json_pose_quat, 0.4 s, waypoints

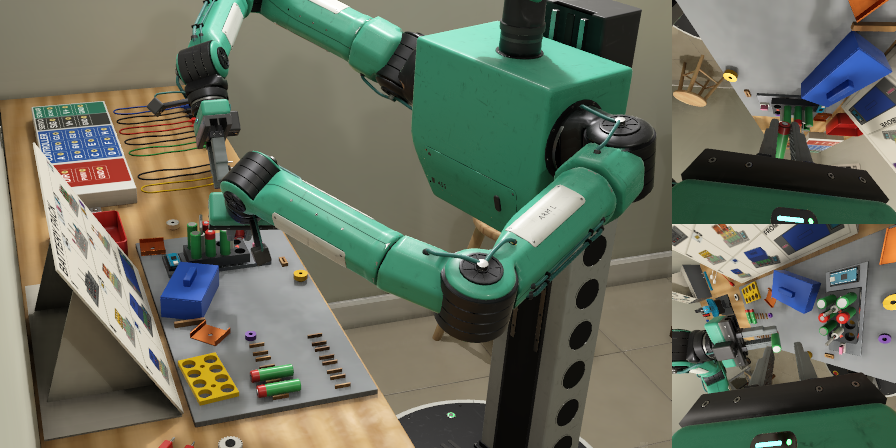R 515 -217 1036, 22 64 -73, -23 -70 -68, 30. L 536 -126 977, -26 -61 -75, 90 -44 5, 17. Camera 1294 1138 1767, -53 -71 -46, -81 59 3
{"right": {"position": [0.515, -0.217, 1.036], "rotation": [0.360, -0.919, 0.149, -0.060], "gripper": 0.030}, "left": {"position": [0.536, -0.126, 0.977], "rotation": [0.208, 0.798, 0.487, -0.288], "gripper": 0.017}}

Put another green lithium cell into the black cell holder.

{"right": {"position": [0.516, -0.214, 1.036], "rotation": [0.377, -0.912, 0.147, -0.064], "gripper": 0.031}, "left": {"position": [0.534, -0.153, 0.980], "rotation": [0.221, 0.752, 0.539, -0.308], "gripper": 0.000}}
